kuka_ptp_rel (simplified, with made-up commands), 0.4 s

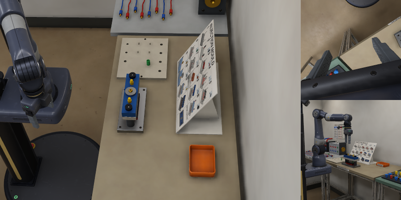R joints 64 6 87 0 87 -46, 210 -310 327, 0 0 -100, 31 95 0, 86. Torso joints 538. Base. Camera 698 -1220 1523, -8 64 -77, 100 8 -4

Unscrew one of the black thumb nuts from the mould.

PTP_REL {A1 -14.61, A2 0.21, A3 5.06, A4 -0.44, A5 -5.45, A6 47.72}
GRIP(39.8)
